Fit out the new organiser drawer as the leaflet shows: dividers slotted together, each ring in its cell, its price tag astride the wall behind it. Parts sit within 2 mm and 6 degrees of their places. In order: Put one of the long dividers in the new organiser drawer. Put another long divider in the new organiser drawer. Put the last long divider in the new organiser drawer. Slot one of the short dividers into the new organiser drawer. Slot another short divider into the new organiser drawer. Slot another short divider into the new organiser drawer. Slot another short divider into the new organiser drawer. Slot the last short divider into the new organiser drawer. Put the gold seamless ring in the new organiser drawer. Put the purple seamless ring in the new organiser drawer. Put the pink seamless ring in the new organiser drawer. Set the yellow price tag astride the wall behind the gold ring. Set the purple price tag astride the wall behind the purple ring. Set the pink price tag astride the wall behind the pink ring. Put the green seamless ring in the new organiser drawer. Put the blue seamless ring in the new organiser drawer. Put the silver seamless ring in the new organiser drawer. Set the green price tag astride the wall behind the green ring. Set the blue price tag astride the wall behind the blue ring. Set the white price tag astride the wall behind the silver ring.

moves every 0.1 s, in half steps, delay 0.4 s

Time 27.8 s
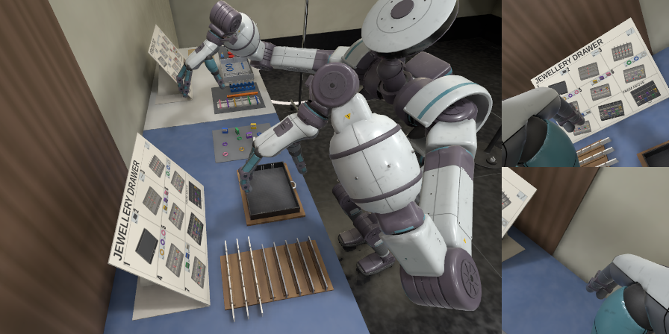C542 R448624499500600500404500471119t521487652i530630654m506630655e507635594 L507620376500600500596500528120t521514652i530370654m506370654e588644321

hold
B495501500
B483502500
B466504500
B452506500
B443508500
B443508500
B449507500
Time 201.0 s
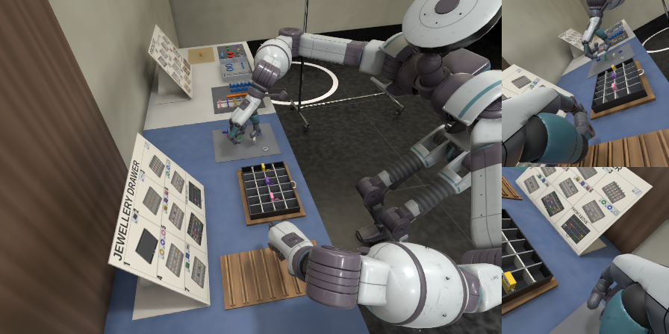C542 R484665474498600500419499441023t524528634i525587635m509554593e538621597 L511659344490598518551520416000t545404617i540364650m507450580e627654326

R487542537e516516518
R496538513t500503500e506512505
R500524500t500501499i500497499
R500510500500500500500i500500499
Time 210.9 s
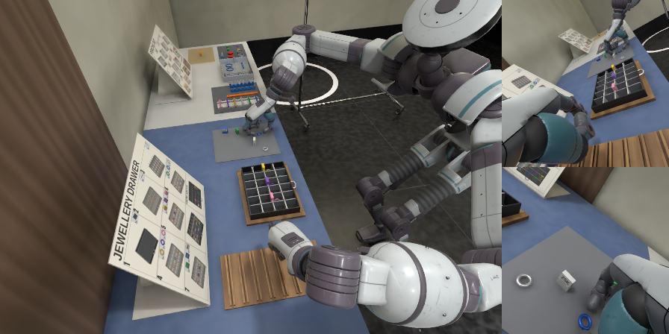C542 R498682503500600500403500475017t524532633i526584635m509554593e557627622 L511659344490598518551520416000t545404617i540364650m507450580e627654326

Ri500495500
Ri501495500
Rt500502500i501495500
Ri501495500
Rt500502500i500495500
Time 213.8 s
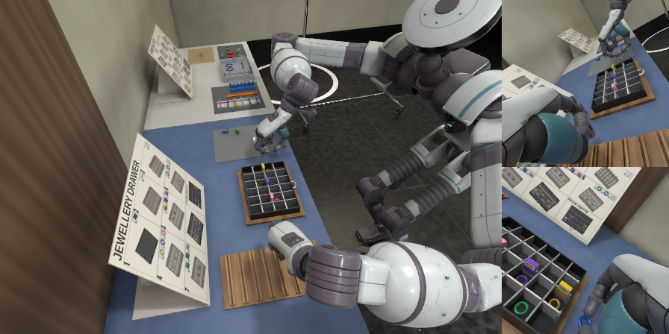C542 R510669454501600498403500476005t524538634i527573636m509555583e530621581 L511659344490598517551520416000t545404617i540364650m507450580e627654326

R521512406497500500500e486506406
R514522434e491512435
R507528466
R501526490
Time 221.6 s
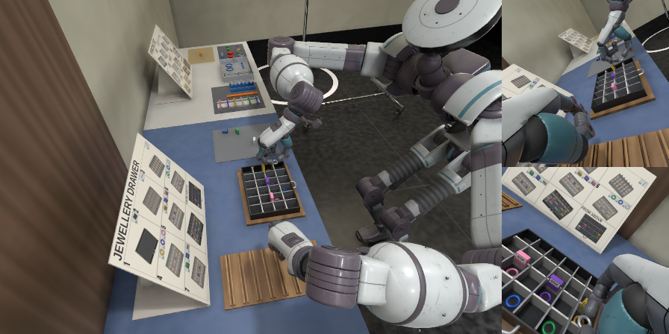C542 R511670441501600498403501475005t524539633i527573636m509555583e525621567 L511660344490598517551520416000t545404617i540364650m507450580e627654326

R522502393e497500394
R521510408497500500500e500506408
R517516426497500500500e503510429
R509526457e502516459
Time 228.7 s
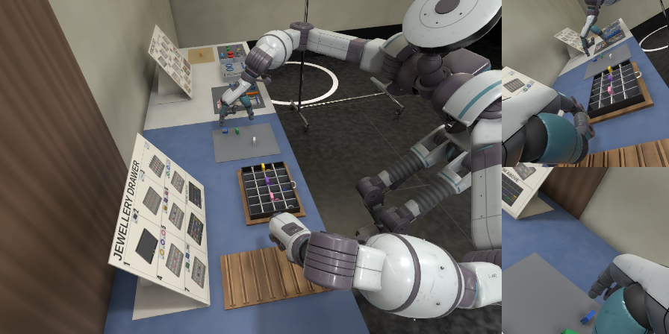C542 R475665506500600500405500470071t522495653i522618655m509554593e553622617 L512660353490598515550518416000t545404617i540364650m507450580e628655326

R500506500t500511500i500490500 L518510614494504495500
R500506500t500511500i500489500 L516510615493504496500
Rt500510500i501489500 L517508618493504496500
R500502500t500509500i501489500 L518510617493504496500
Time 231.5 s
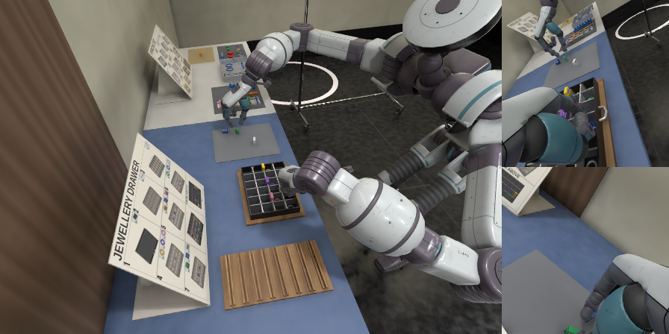C542 R475667506500600500405500470007t521538653i524577655m509554593e553623617 L523672399500600501546501411000t545404617i540364650m507450580e624660330

L506504497
L506502497
L501500499
L500496500
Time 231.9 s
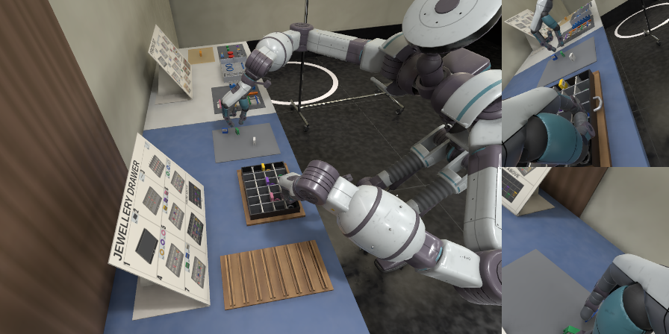C542 R475667506500600500405500470007t521538653i524577655m509554593e553623617 L523677398500600500546500411000t545404617i540364650m507450580e627662329

L499488501
L500468497
L501452490
L505460459
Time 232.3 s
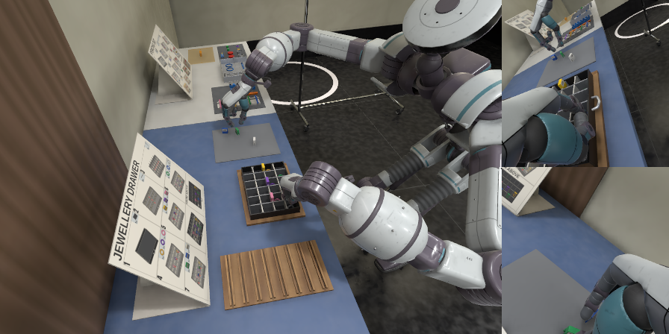C542 R475667506500600500405500470007t521538653i524577655m509554593e553623617 L524677398500600501546501411000t545404617i540363649m507450580e628662329

L508480426
L510506412
L508524423e537494483
L502536456e528500490
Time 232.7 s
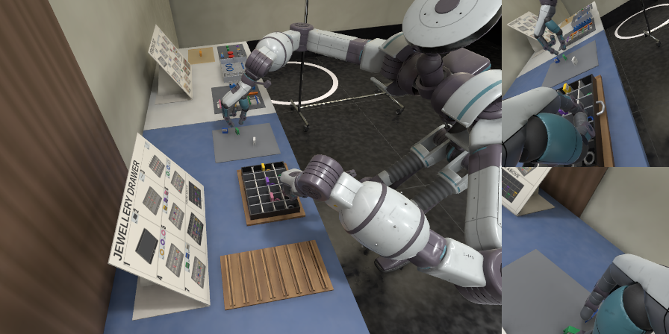C542 R475667506500600500405500470007t521538653i524577655m509554593e553623617 L524671397500600500546500411000t545404617i540364650m507450580e626660329

L501538484
L500528500
L500516500
L503506500
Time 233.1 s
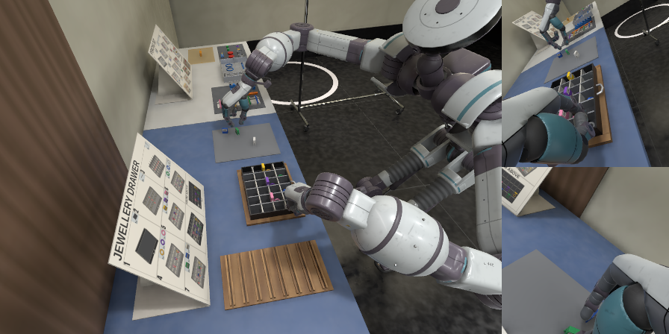C542 R475667506500600500405500470007t521538653i524577655m509554593e553623617 L526672381500600501546501411000t545404617i540364650m507450580e633658325

L506504500
L504502501
L501500501
L500496500
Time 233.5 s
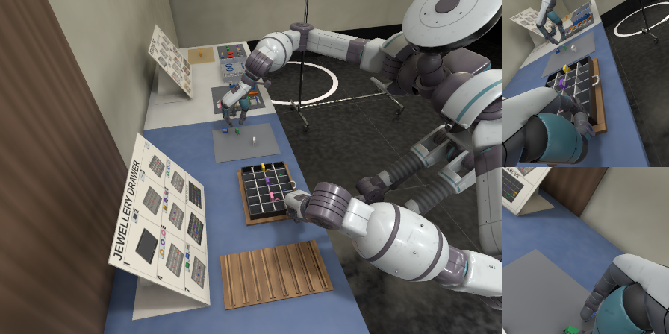C542 R475667506500600500405500470007t521538653i524577655m509554593e553623617 L526677380500600500546500411000t545404617i540364650m507450580e635660325

L500486500
L500462500
L497440494
L484436467503498503500
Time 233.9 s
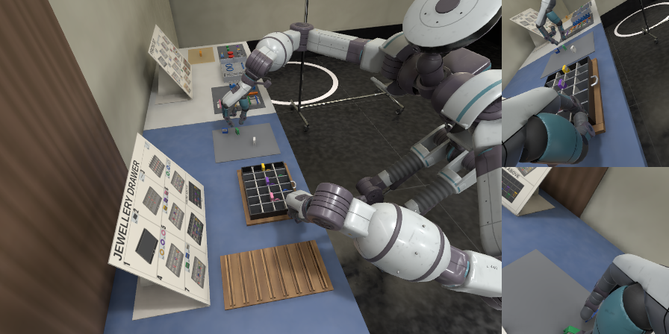C542 R475667506500600500405500470007t521538653i524577655m509554593e553623617 L527677380500600501546501411000t545404617i540364650m507450580e636660325

L470446435509496505500
L458464407513496507500
L453476394516494506500
L450486389516494509500e487492502
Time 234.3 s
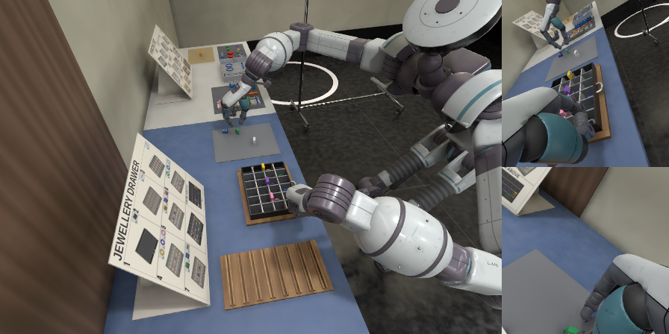C542 R475667506500600500405500470007t521538653i524577655m509554593e553623617 L527669379499600500546501411000t545404617i540364650m507450580e634657325

L453486392515494508500e483490504
L461488410512494508500e479490505
L470492435507496507500e480494507
L483496463
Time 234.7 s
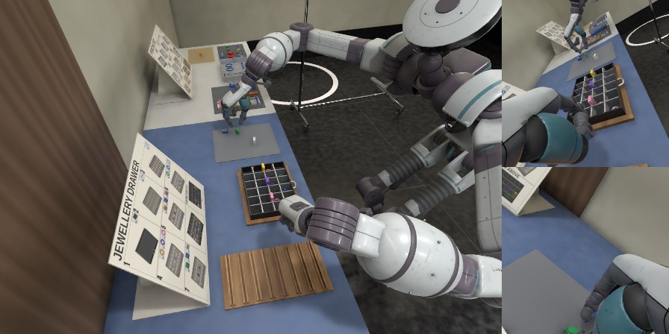C542 R475667506500600500405500470007t521538653i524577655m509554593e553623617 L518662361495599510549511413000t545404617i540364650m507450580e632655325

hold
hold
hold
hold
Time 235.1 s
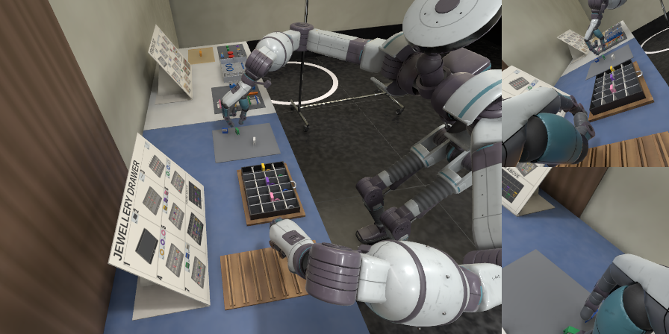C542 R475667506500600500405500470007t521538653i524577655m509554593e553623617 L511660345489598518550521416000t545404617i540364650m507450580e628654326

R500512500500502500500
R499524501500504500500
R499532501500504500500
R500530500
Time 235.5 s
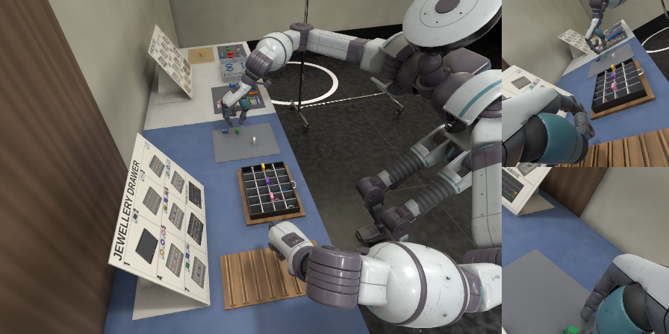C542 R475667506500600500405500470007t521538653i524577655m509554593e553623617 L511659344489598517550521416000t545404617i540364650m507450580e628653326

R500526500
R500518500
R500510500
hold
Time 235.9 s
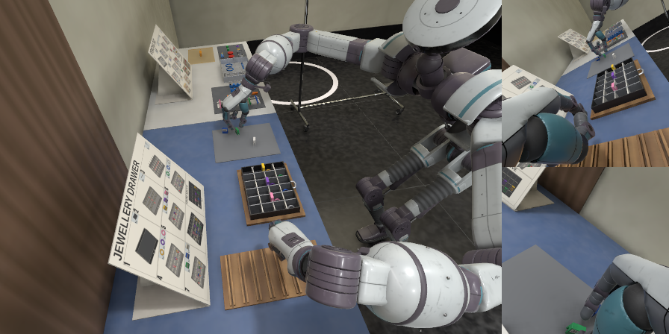C542 R474672506500600500404500472007t521538653i524577655m509554593e553624617 L511660344489598517550520416000t545404617i540364650m507450580e628653326

hold
hold
Rt500503500i500497500
Rt500505500i500496500
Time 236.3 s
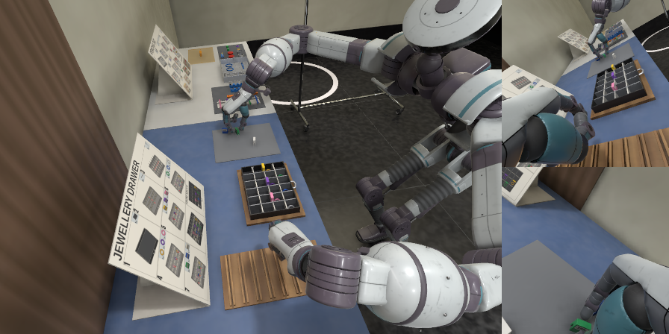C542 R474675506500600500404500472007t521538653i524577655m509554593e553626617 L511659344489598517550520416000t545404617i540364650m507450580e628653326

Ri500496500
Rt500504500i500496500
Rt500504500i500496500
Rt500504500i501495500
Rt500500499i500499500
Rt501503499i501496499m500500499
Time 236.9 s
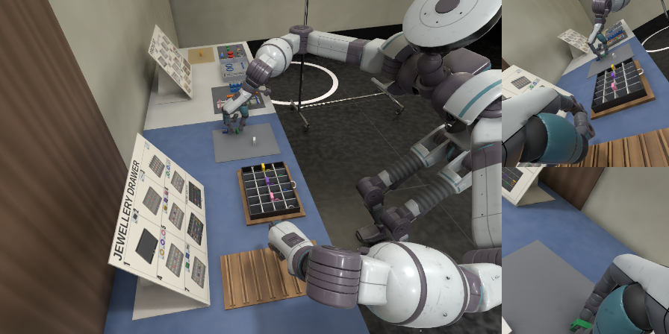C542 R474675506500600500404500472002t521542653i524574655m509554593e553626617 L511659344489598517550520416000t545404617i540364650m507450580e628653326

Rt501507498i501493497m500500496
Rt501509498i502491497
R500488500i501492497m500500496
R500468500t500509497m500500496
